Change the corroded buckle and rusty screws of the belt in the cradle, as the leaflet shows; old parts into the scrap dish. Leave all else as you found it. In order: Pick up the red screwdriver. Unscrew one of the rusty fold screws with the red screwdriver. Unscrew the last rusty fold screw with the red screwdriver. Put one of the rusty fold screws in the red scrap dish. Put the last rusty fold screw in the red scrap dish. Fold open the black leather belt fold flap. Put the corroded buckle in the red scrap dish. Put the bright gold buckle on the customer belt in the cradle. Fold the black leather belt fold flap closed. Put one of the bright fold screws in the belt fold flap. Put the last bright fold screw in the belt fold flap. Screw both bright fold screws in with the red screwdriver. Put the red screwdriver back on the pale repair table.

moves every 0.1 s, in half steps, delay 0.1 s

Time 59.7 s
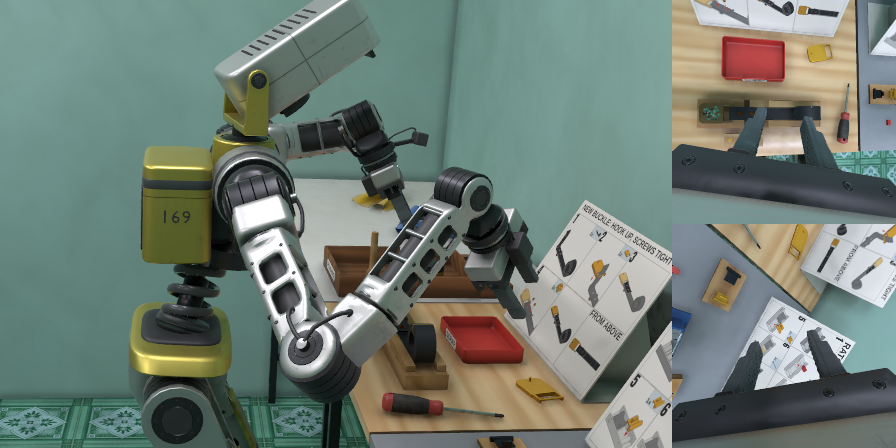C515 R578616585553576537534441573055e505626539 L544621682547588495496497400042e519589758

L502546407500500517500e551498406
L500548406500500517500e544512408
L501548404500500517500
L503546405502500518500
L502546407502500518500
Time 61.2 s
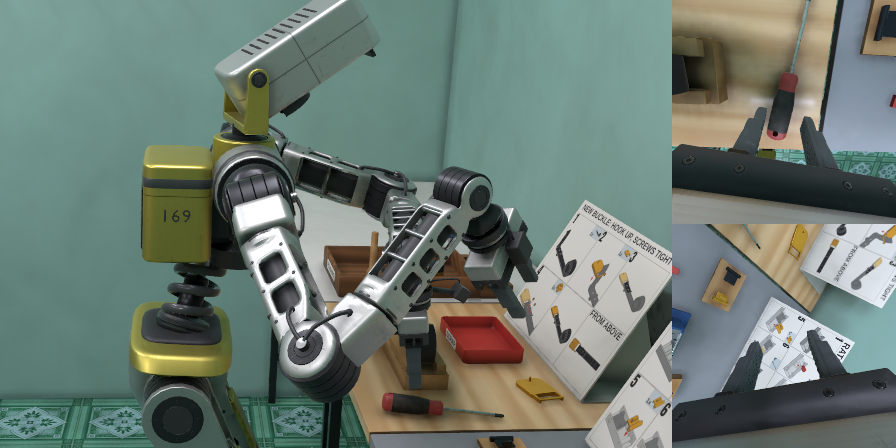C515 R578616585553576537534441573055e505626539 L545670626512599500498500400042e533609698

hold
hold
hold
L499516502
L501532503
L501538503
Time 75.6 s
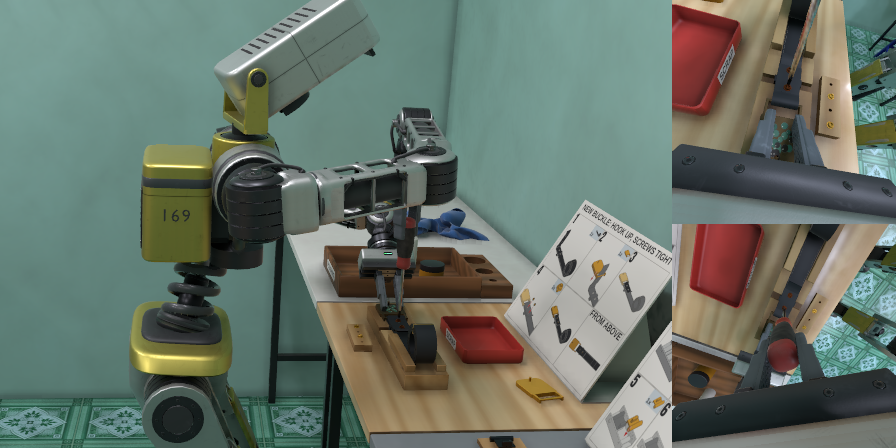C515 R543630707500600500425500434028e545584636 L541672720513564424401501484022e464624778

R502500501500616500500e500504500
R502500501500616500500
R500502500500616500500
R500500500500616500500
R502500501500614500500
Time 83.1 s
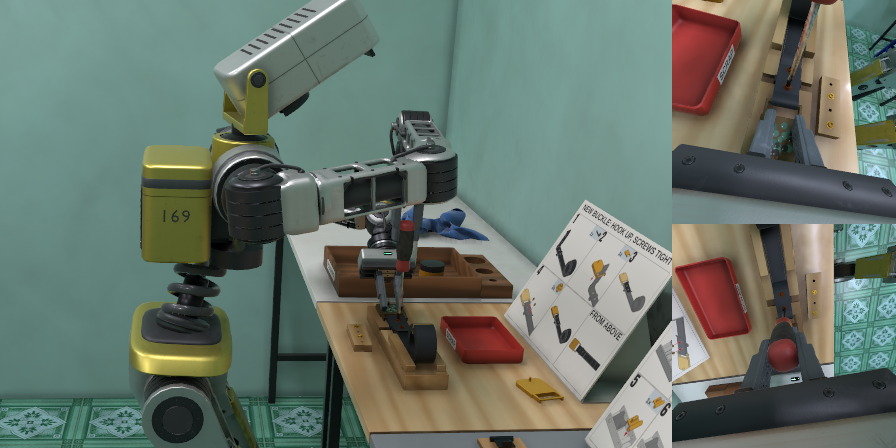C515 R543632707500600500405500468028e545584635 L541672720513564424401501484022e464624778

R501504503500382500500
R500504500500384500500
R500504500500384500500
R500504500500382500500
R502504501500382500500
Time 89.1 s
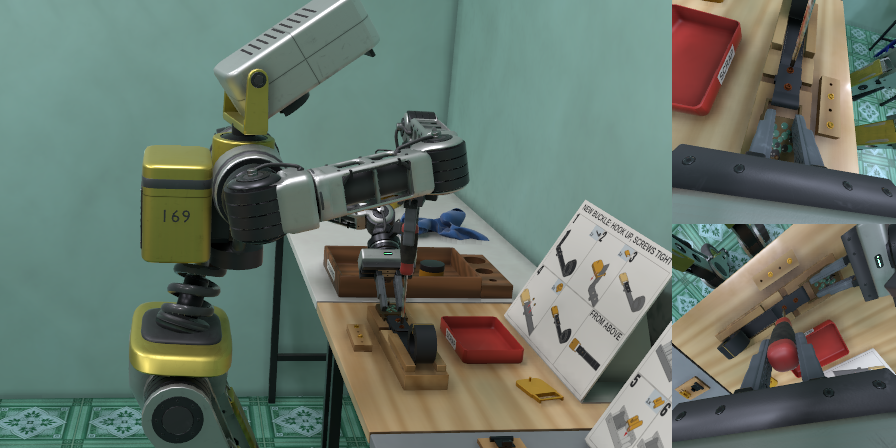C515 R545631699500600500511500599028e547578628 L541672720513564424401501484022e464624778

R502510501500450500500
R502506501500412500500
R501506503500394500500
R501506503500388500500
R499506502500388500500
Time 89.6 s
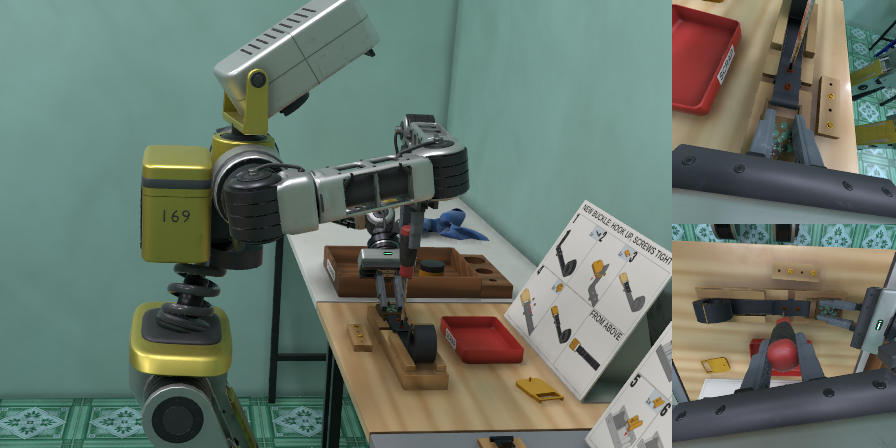C515 R544632699500600500450500586028e548580628 L541672720513564424401501484022e464624778

R500506500501390498500
R500506500500390500500
R502506501500388500500
R499506502500388500500
R499506502500388500500
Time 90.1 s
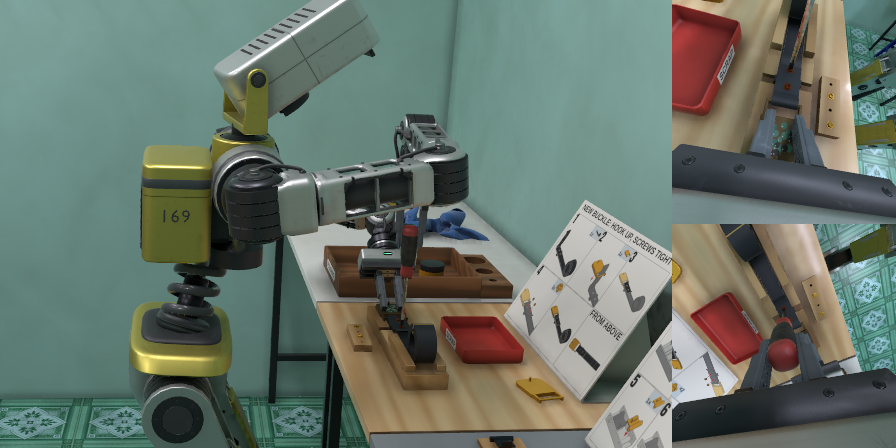C515 R544632700500600500400500498028e548582628 L541672720513564424401501484022e464624778

R500506500500388500500
R500506500500390500500
R500506500500390500500
R502506501500388500500
R502506501500388500500
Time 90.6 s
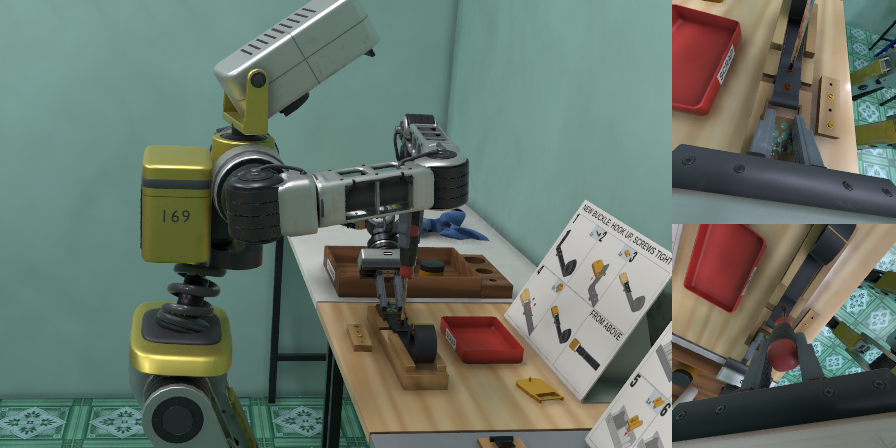C515 R544632699500600500452500412028e548584628 L541672720513564424401501484022e464624778

R500506500500390500500
R499506502500390500500
R500506500500388500500
R500504500500388500500
R500504500500388500500
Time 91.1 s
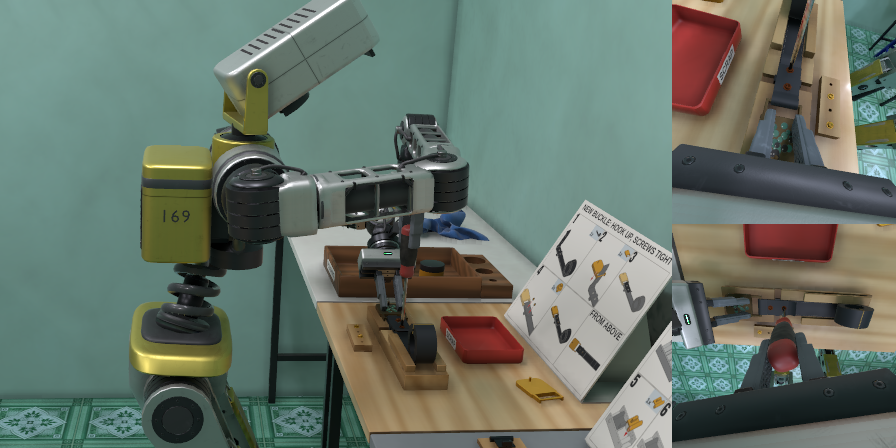C515 R544632699500600500553500415028e548585628 L541672720513564424401501484022e464624778

R502504501500388500500
R502504501500398500500
R499504502500436500500
hold
R499504502500496500500
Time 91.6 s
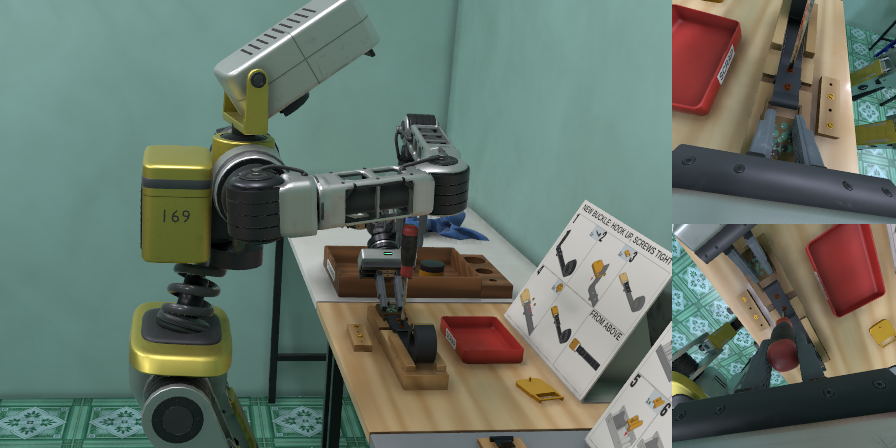C515 R544632699500600500599500489028e548586628 L541672720513564424401501484022e464624778

hold
hold
R500494500
R500486500500508500500
R502486501500550500500
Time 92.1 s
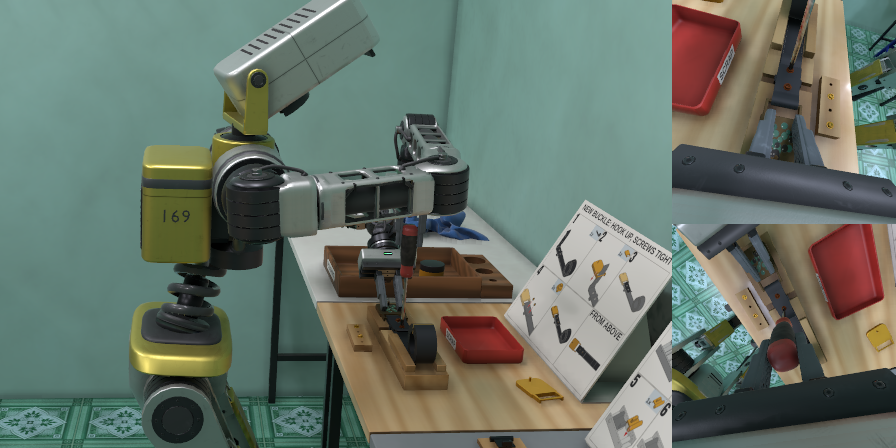C515 R544631699500600500600500490028e548585628 L541672720513564424401501484022e464624778

R499494502499594502500
R499500502499612502500
R502502501500614500500
R502502501500614500500
R500500500499614502500
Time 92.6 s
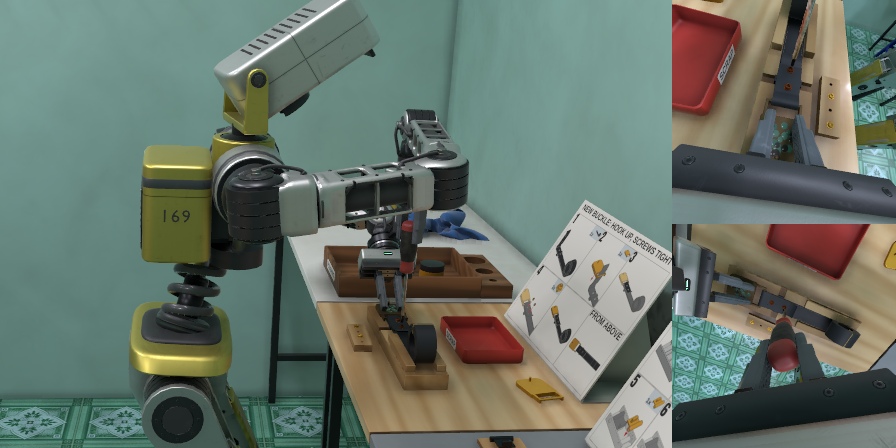C515 R544630699500600500554500416028e548583628 L541672720513564424401501484022e464624778

R499500502499616502500
R501500503500616500500
R501500503500614500500
R502500501500614500500
R502502501500616500500e501500498
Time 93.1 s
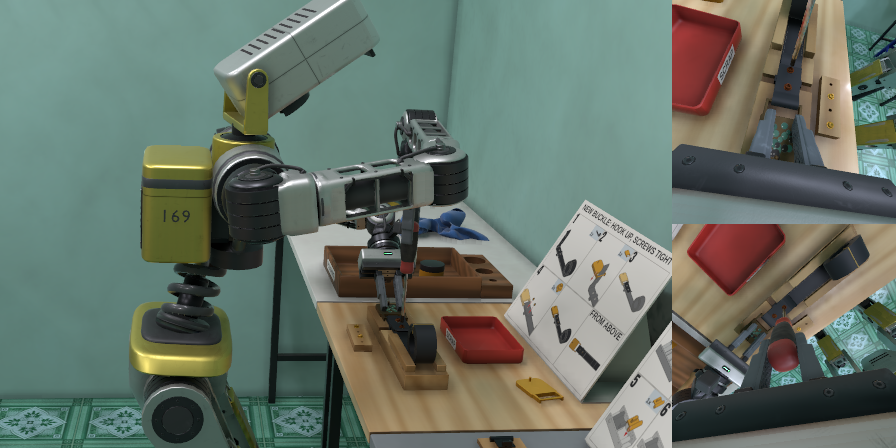C515 R544630700500600500450500414028e548582628 L541672720513564424401501484022e464624778

R502500501500616500500
R500500500500616500500
R500500500500616500500
R502500501500614500500
R502502501500614500500
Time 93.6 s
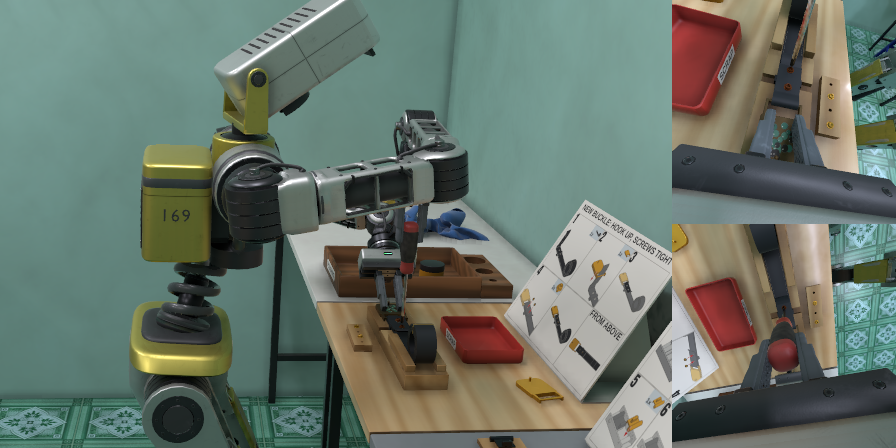C515 R544630700500600500400500495028e548581628 L541672720513564424401501484022e464624778

R502502501500616500500
R500500500500616500500
R500500500500616500500
R500500500500616500500
R500500500501616503500
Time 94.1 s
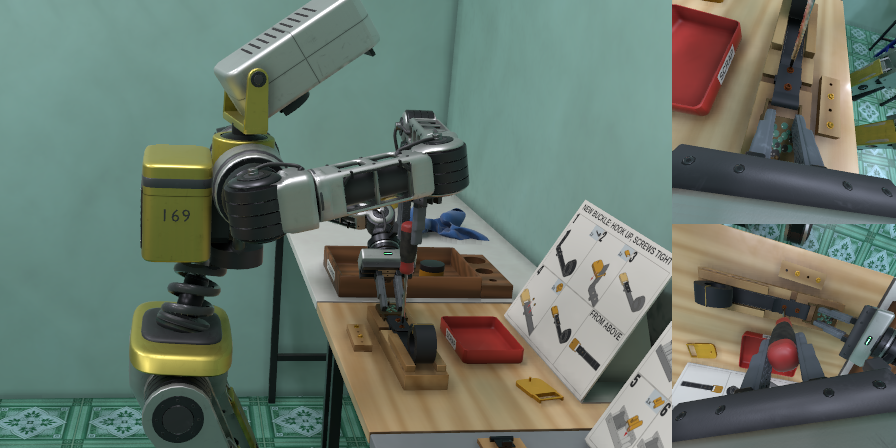C515 R544630700501600500450501587028e547578628 L541672720513564424401501484022e464624778

R502502501501606503500
R503508499500566500500
R500514500498516499500
R499512502500456500500
R502506501500408500500
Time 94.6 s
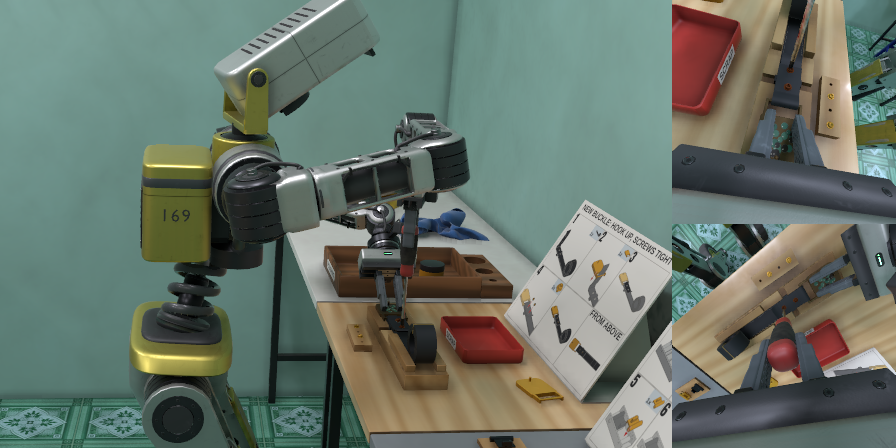C515 R544632699500600500519500598028e547577627 L541672720513564424401501484022e464624778

R502504501500386500500
R502504501500382500500
R502504501500382500500
R502504501500382500500
R500504500500384500500
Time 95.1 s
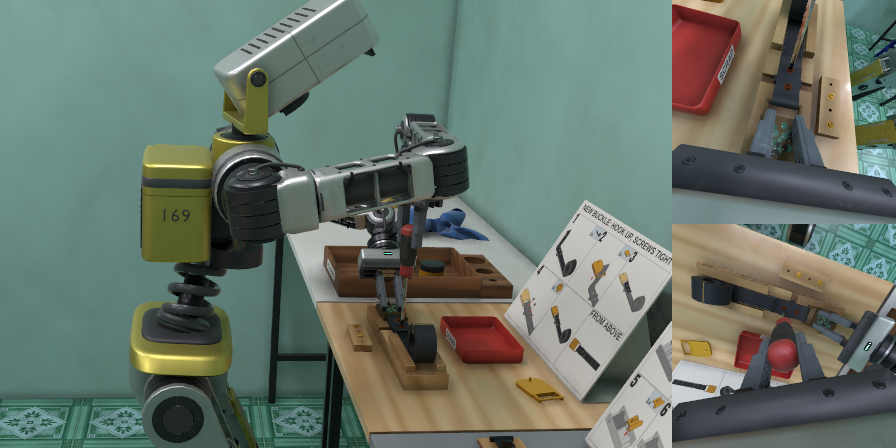C515 R544632700500600500428500570028e548580628 L541672720513564424401501484022e464624778

R500504500501384498500
R500504500501382498500
R502504501500382500500
R501504503500382500500
R499504502500382500500
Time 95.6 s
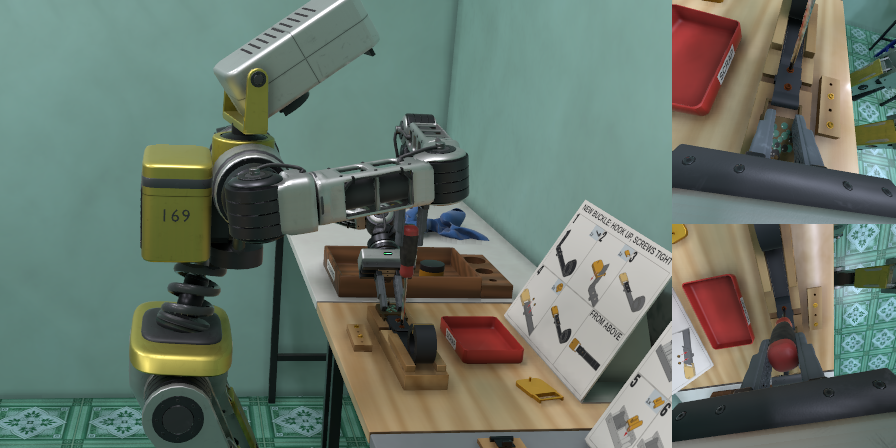C515 R544632699500600501405500468028e548582627 L541672720513564424401501484022e464624778

R500504500500382500500
R500504500500382500500
R500504500500384500500
R500504500500384500500
R500504500500382500500
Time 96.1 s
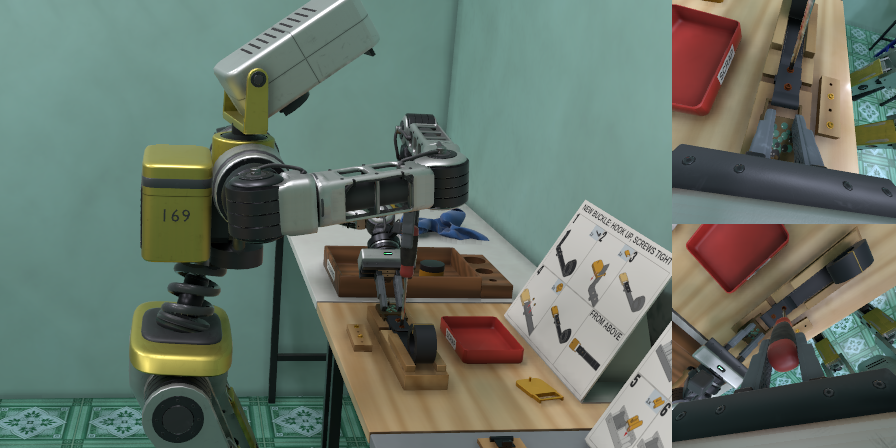C515 R544632699500600500496500400028e548584628 L541672720513564424401501484022e464624778

R502504501500382500500
R502504501500382500500
R500504500500382500500
R500504500500382500500
R502504501500390500500
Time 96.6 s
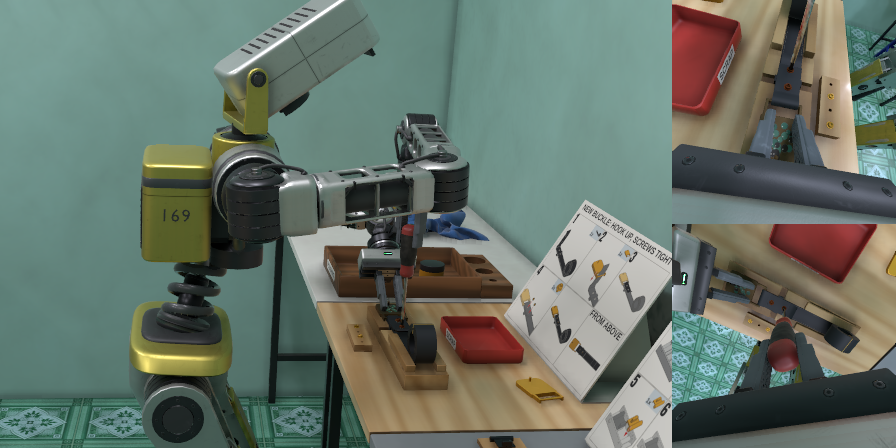C515 R544632699500600500581500442028e548585628 L541672720513564424401501484022e464624778

R502504501500432500500
R500504500500474500500
hold
hold
R502494501
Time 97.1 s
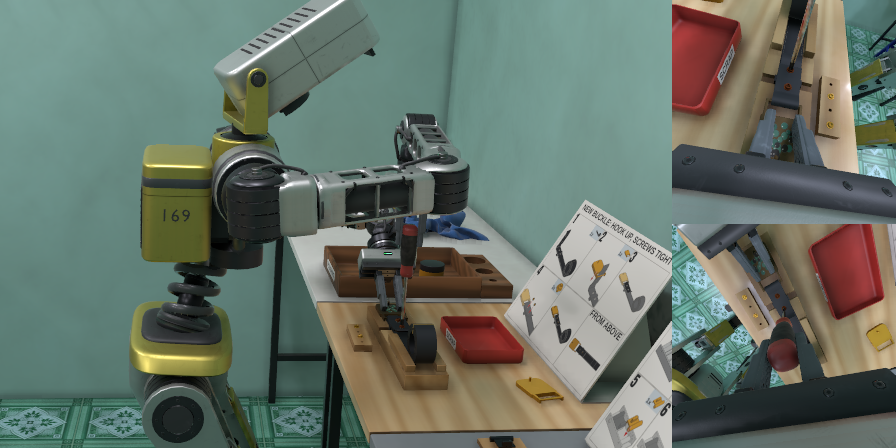C515 R544632699500600500600500491028e549585628 L541672720513564424401501484022e464624778

R502484501500508500500
R499486502498548499500
R499496502498592499500
R500500500500612500500
R502500501502616501500
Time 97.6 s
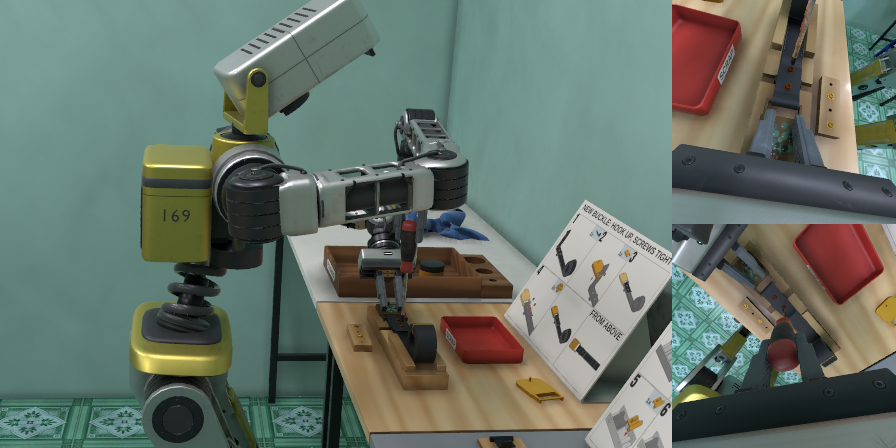C515 R544630699500600499590500456028e548584628 L541672720513564424401501484022e464624778

R502500501501614503500
R499500502499614502500
R501500503500616500500
R501500503500616500500
R502502501500616500500
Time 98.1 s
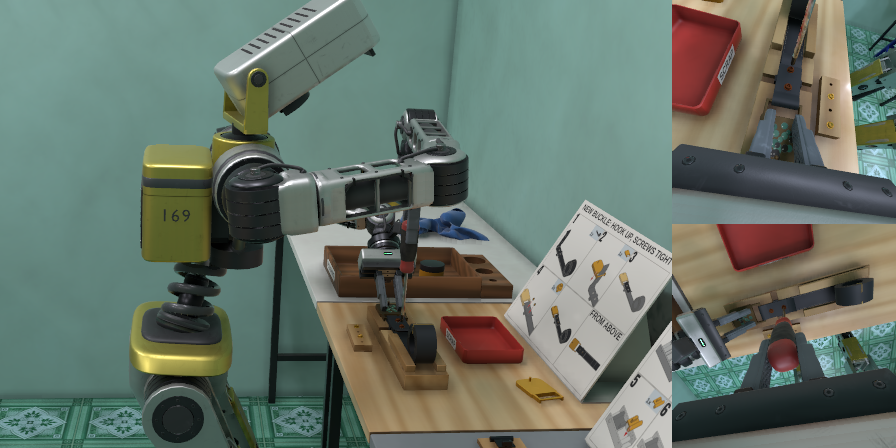C515 R544630700500600500491500400028e548582628 L541672720513564424401501484022e464624778

R500502500500616500500
R500500500502614501500
R502500501502614501500
R502500501499616502500
R502500501499616502500
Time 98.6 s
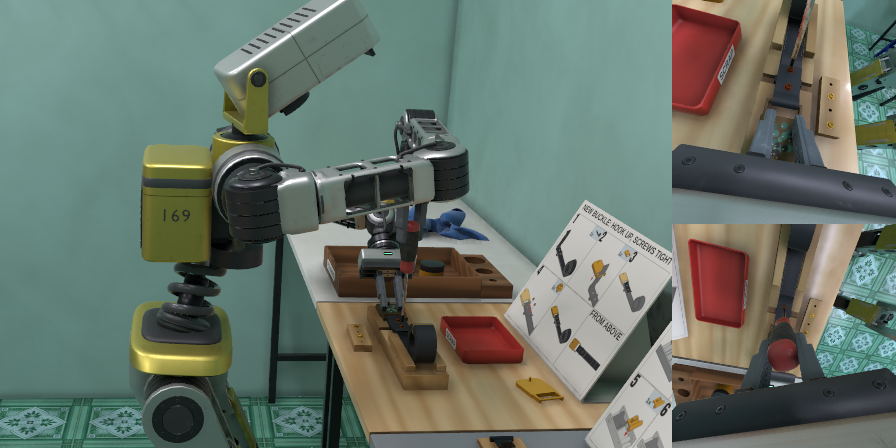C515 R544630700500600501412501452028e548580627 L541672720513564424401501484022e464624778

R502500501500616500500
R502500501500616500500
R500500500500614500500
R500502500499614502500
R500502500499616502500
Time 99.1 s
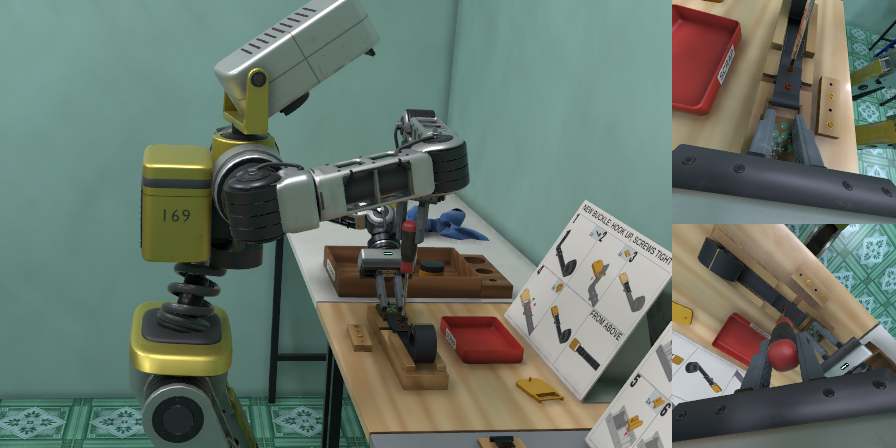C515 R544630700501600500418500557028e547577627 L541672720513564424401501484022e464624778

R502500501500616500500
R500500500500616500500
R500502500500608500500
R502508501499566502500
R500514500499514502500
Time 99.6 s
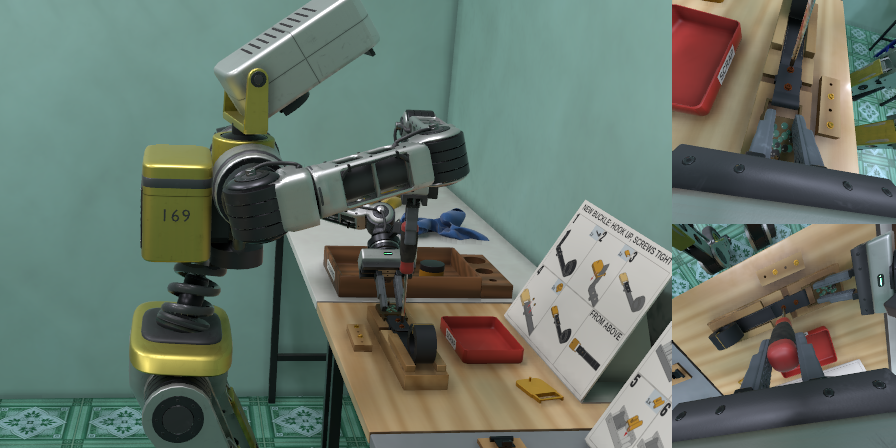C515 R544630699501600500511500599028e547574627 L541672720513564424401501484022e464624778

R500510500500454500500
R502504501500408500500
R502504501500388500500
R502504501501384498500
R502504501501384498500
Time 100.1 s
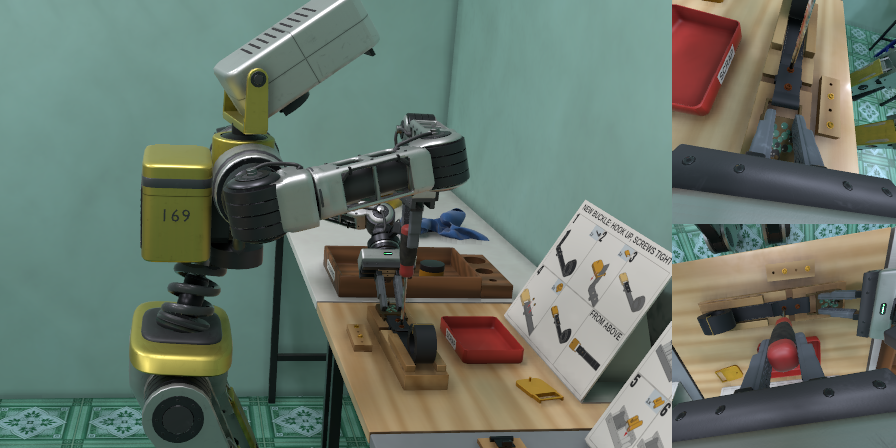C515 R544632700500600500465500593028e547577628 L541672720513564424401501484022e464624778

R502504501500384500500
R501504503500382500500
R501504503501382498500
R500504500501384498500
R502504501500384500500
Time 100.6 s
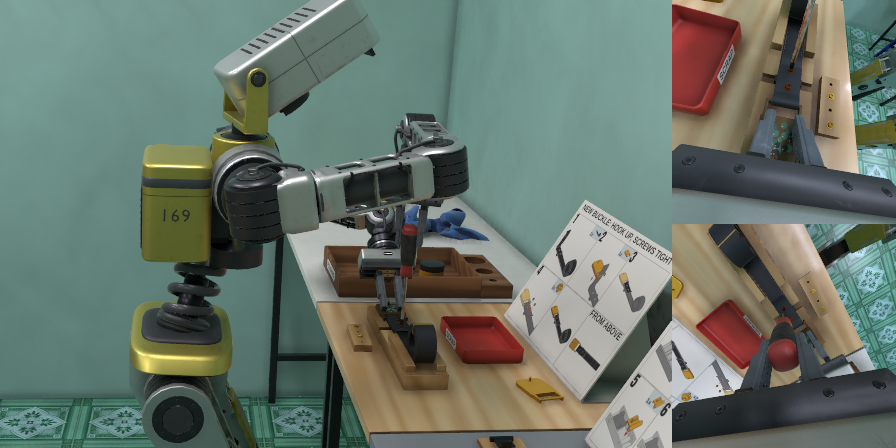C515 R544632700500600500401500511028e548580628 L541672720513564424401501484022e464624778

R502504501500382500500
R500504500500382500500
R500504500500384500500
R502504501500384500500
R502502501500382500500
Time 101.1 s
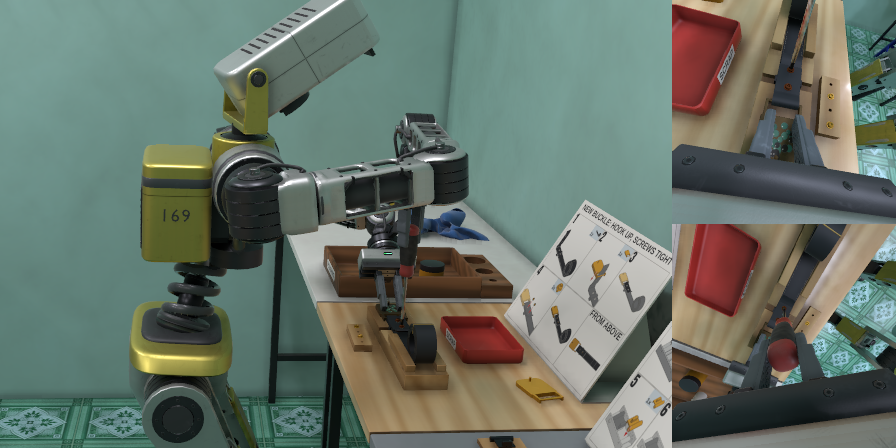C515 R544632700500600500445500417028e548582628 L541672720513564424401501484022e464624778

R500502500500382500500
R500502500500384500500
R500502500500386500500
R502502501500384500500
R502502501500384500500
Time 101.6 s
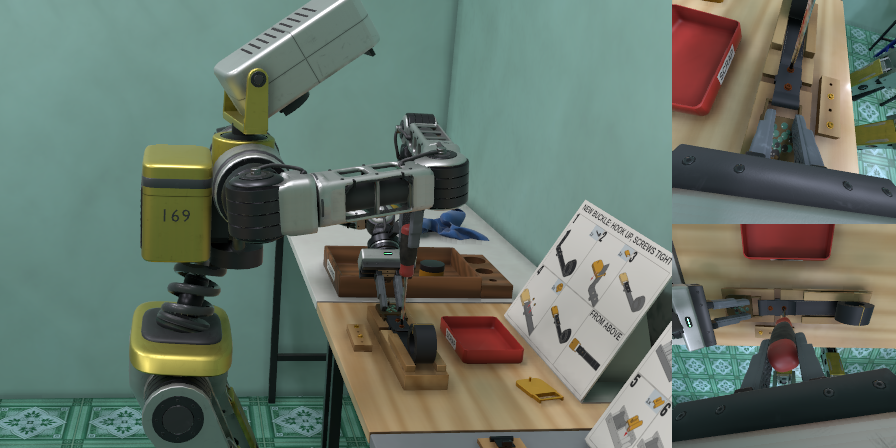C515 R544632699500600500549500413028e548584628 L541672720513564424401501484022e464624778

R502502501500384500500
R500502500500392500500
R500502500500434500500
R502502501500478500500
R502502501500496500500
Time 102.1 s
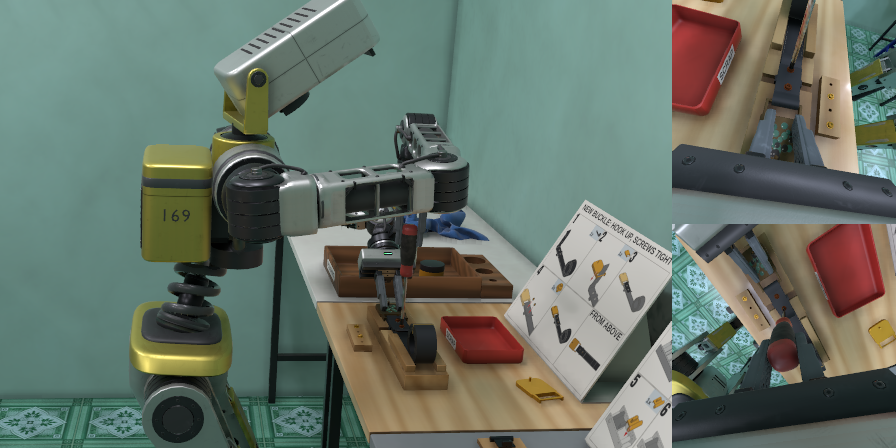C515 R544632699500600500600500490028e548585628 L541672720513564424401501484022e464624778

hold
hold
R502498501500506500500
R502492501500510500500
R502490501500512500500
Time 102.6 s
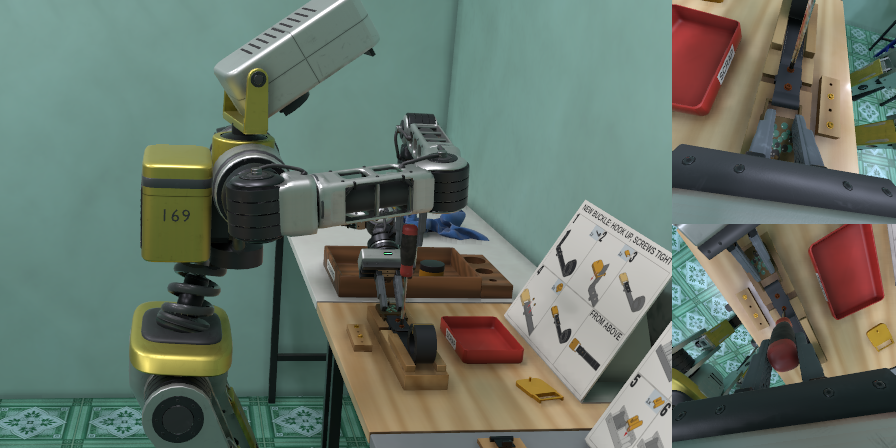C515 R544632699500600500599500489028e548585628 L541672720513564424401501484022e464624778

R500490500500512500500
R500486500
R500478500500502500500
R502468494501504498500
R505456485501512496500 L498506499502500501489
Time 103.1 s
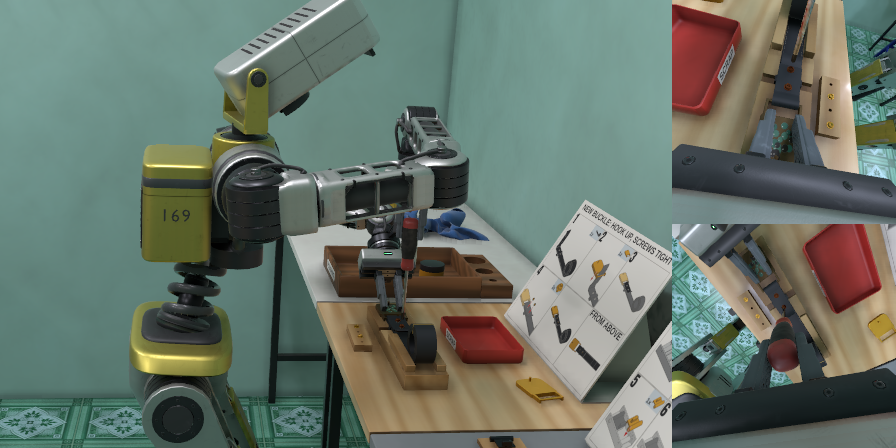C515 R544628699500600500598500482028e548583628 L541672720513564424401501484022e464624778

R512448460503528492500 L501488498
R518444434507544488500 L504470495506506496500
R522444416509550486500e511456410 L507470488516522478500
R524448411509552486500e501448403 L505486481526538465500
R529460408509550486500e498462401 L503496480530548460500
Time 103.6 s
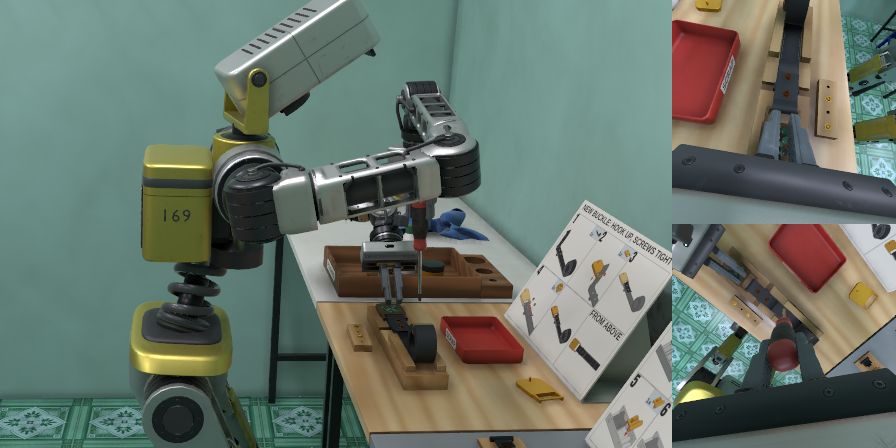C515 R549612683511599504586493449028e550571608 L541667718512569428401512496011e467623779

R533476403509546488500e496482401 L503498480530554458500
R536490400508540490500 L503500480530556460500
R536502400508536490500 L503500480531556462500
R538506401508534490500 L503500480529558466500
R538508401508534490500 L503500480529560468500
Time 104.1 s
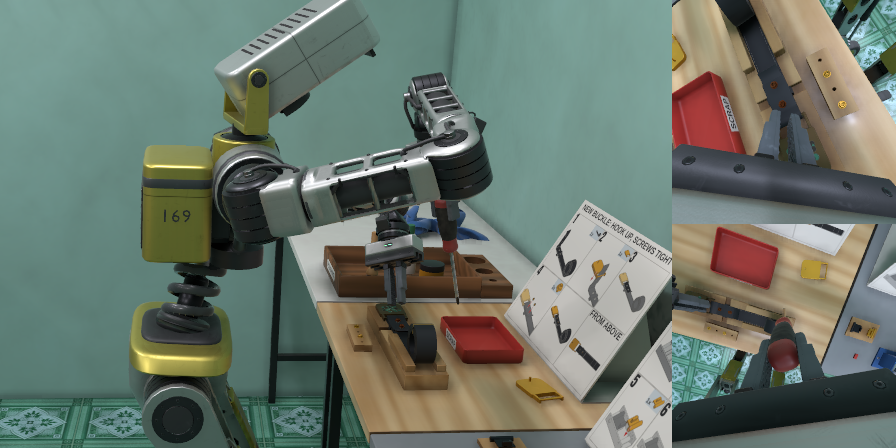C515 R557608659523597506560491421028e548570585 L542667713508582444420539546011e473625777

R538510401508534490500 L502500482527562472500
R538510401508532490500 L502498482529562474500
R538508401510532489500 L504498482528564476500
R537506403510532489500e447522417 L502498482526566480500
R536508407510530489500e444520426 L502498482526566482500
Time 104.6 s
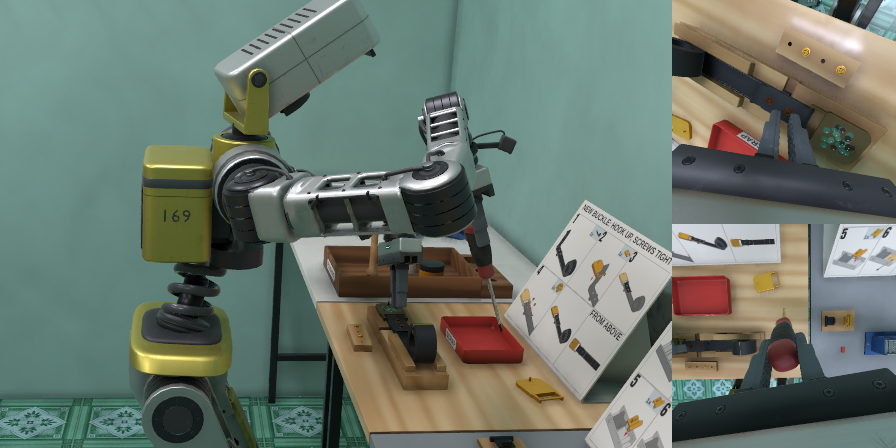C515 R567610632535594506531494405028e539576559 L543667708504593464474536590011e485628772

R533506414510528491500 L504498482524566485500
R525506432509522493500 L502498482526568488500
R518504456506514494500 L502498482525568490500
R508502477501508496500 L504496482524566494500e554482475
R503500492 L504496484522562497500e556462482
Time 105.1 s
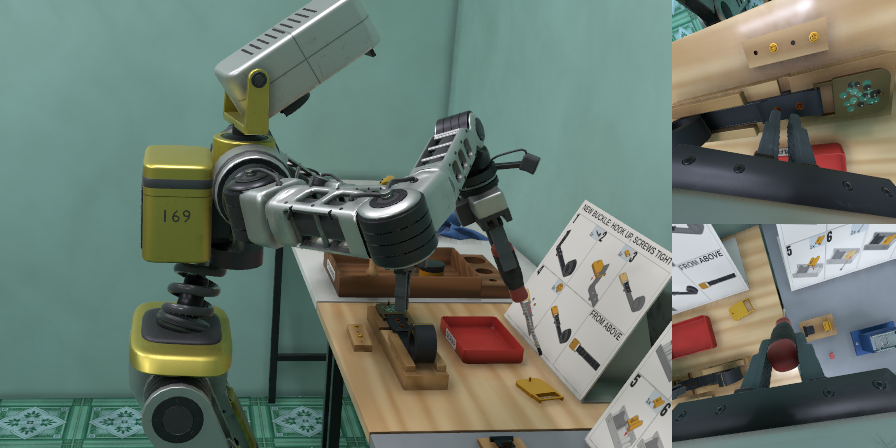C515 R575612611543590505509501400028e526582544 L544666703502599486539512591011e499627765

L502498488517548500500e545456489
L501498492511530500500e531464492
L501498496504516499500
L501500498
hold
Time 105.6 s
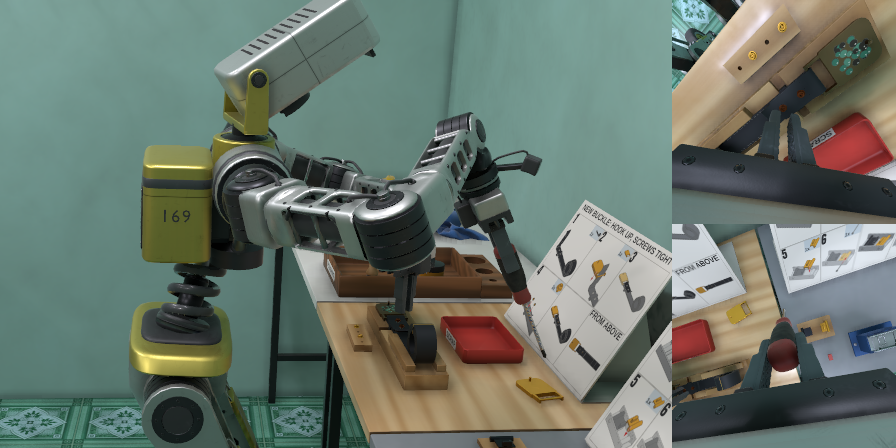C515 R576612610544590504508501400028e526582544 L544665700500600500571500570011e509619762

hold
L498518499500494500500
L498534499502490501500
L498536499
L498528499500498500500
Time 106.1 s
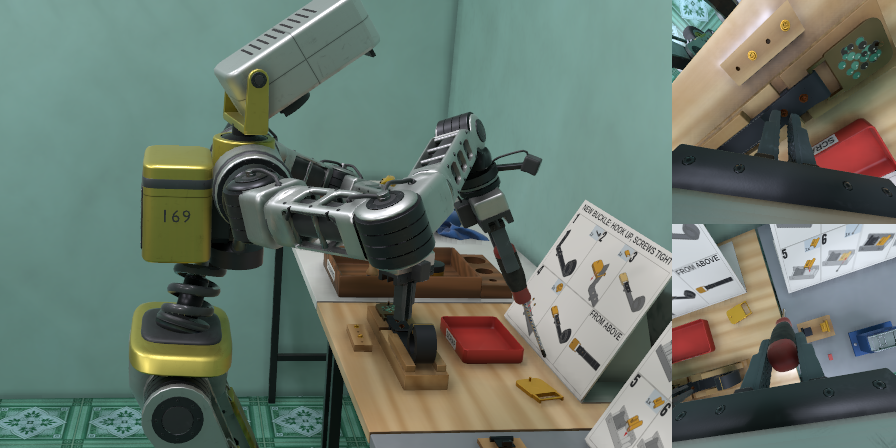C515 R576612610544590504508501400028e526582544 L544670700500600501568500573011e508620762

L498516499
L499506502
hold
hold
L500500500500500500497
hold
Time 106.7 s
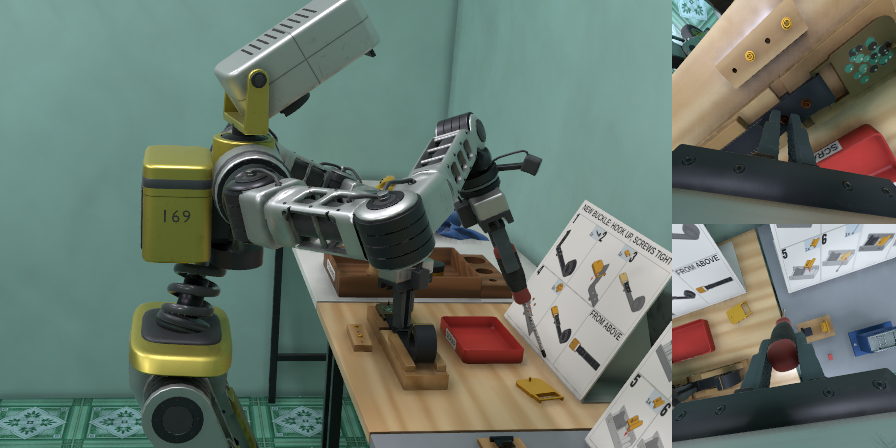C515 R576612610544590504508501400028e526582544 L544673699500600500568500573011e508622762

hold
hold
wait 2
L500500500500452500500
L500500500500402500500
L500500500500386500500
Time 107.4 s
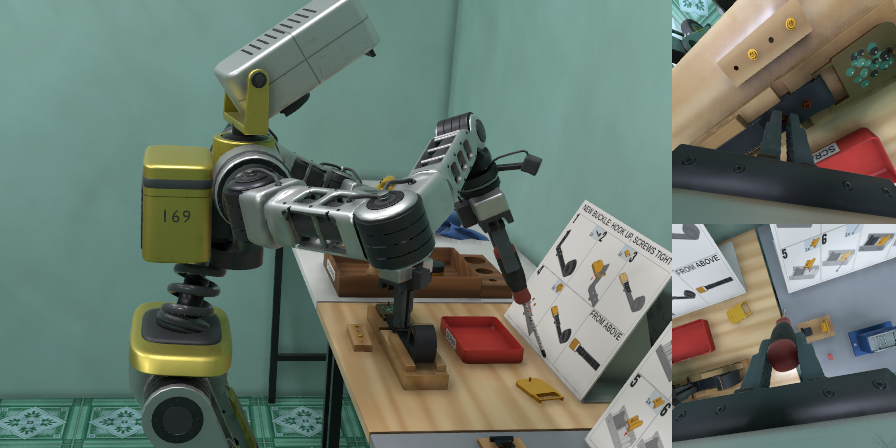C515 R576612610544590504508501400028e526582544 L544673700500600500557500582008e507622762

L502500501500386500500
L500500500500384500500
L501500498500384500500e489528490
L501500498501386498500
L500500500501384498500e494510498
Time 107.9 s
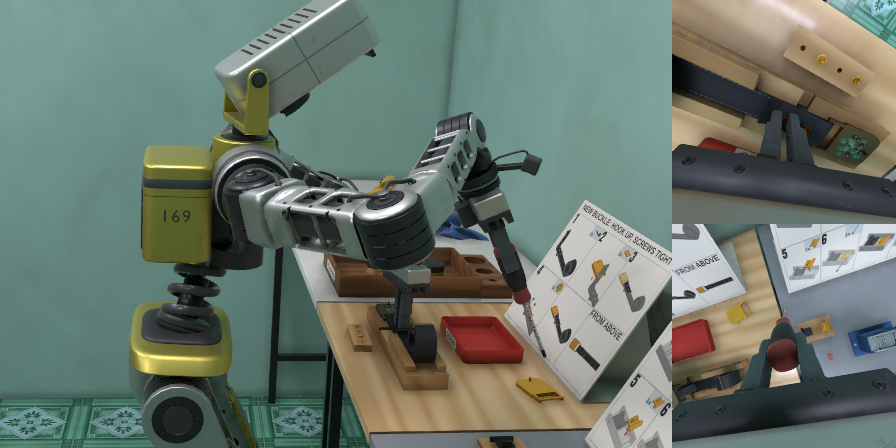C515 R576612610544590504508501400028e526582544 L544673699499600500453500588008e505628760

L500500500500384500500
L500500500500386500500e501496503
L500500500500386500500
L500500500501384498500e499500502
L500500500501384498500e499500502
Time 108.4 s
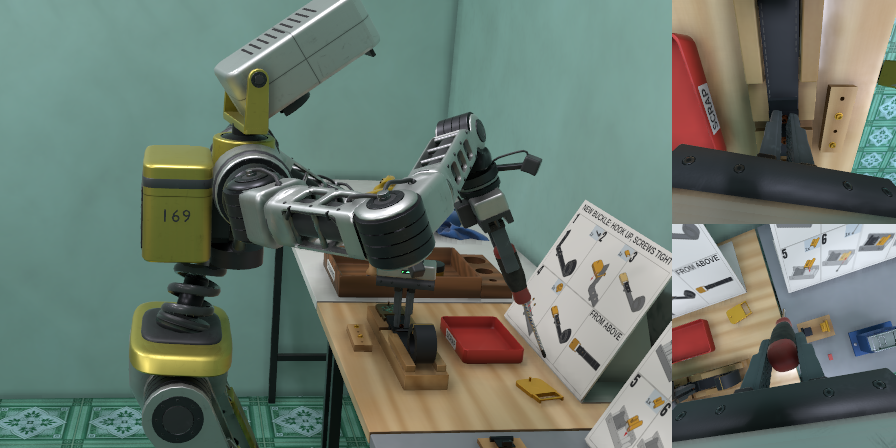C515 R576612610544590504508501400028e526582544 L544673699500600500400500499008e505630759

L500500500500386500500e499498502
L500500500500386500500e500500500
L500502500500384500500e502498501
L500502500500384500500e500502500
L500502500500384500500e500500500
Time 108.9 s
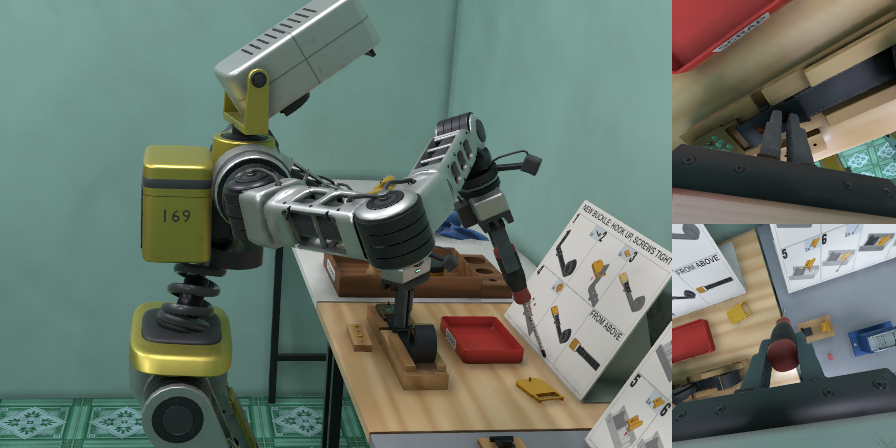C515 R576612610544590504508501400028e526582544 L544673699500600500455500410008e505630759

L500502500500384500500e500500500
L500502500500386500500e500498500
L500502500500386500500e501502498
L500502500500384500500e500500500
L500502500500384500500e501500498
